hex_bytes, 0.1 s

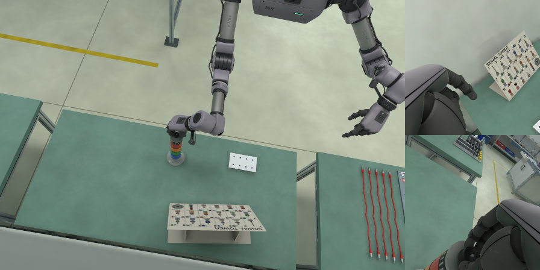R -4 1132 501, 0 100 -1, -92 1 38, 17, tips 15 32 124, 22 63 124, 5 64 125, -12 42 57, -27 39 52. L 671 898 462, -22 97 12, 38 -3 93, 48, tips 15 -3 124, 24 -90 126, 5 -43 74, -11 -40 66, -27 -38 59. Base. Camera 1452, 9 91 41, 99 -10 0

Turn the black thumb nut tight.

803803800802802A9BFB88008008008008008008008008007FE80D7F48008008008008008008008008007F1800800800800800800800800800800800800800800800800800800
